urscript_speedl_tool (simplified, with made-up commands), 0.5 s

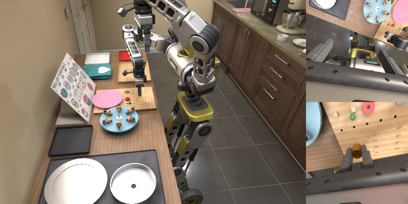R -83 817 1181, 0 100 0, -12 0 99, 22. L -38 373 896, 0 100 0, -27 0 96, 110. Base. Camera 921, 0 60 80, 100 0 0

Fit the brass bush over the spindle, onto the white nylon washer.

right: speedl(in_tool([0.106, -0.133, -0.071, 0.00, 0.00, 0.00]), a=5)
right: rq_move(212)
left: speedl(in_tool([0.000, 0.000, 0.000, 0.00, 0.00, 0.00]), a=5)
left: rq_move(0)
set_base([0.000, 0.000, 0.000])
